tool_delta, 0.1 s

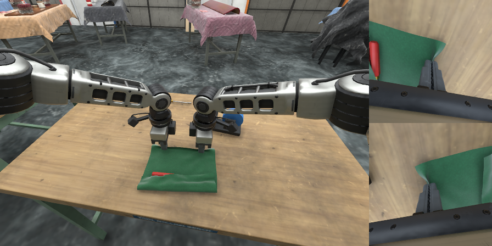R 61 449 350, 0 100 0, -8 0 -100, 2. L -74 449 364, 0 100 0, 8 0 100, 2. Base. Camera 1320, 0 68 73, 100 0 0

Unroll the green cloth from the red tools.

R501497499500500500501 L500503500500500500501 B500500500
